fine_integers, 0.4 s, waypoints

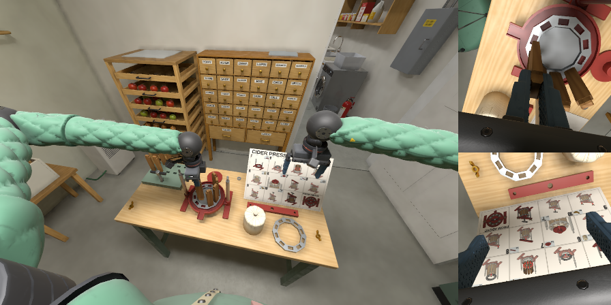R 568 -190 353, 0 0 -100, 0 100 0, 110. L 520 219 266, -1 0 -100, 99 17 -1, 11. Camera 146 15 803, 73 13 -67, 17 -99 0
56787,-18989,35308,-13,-31398,29,11000,51952,21869,26582,-20178,-24009,62,1100

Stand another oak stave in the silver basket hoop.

56774,-18971,35322,-13,-31407,23,11000,51860,21775,21540,-22135,-22245,12,0
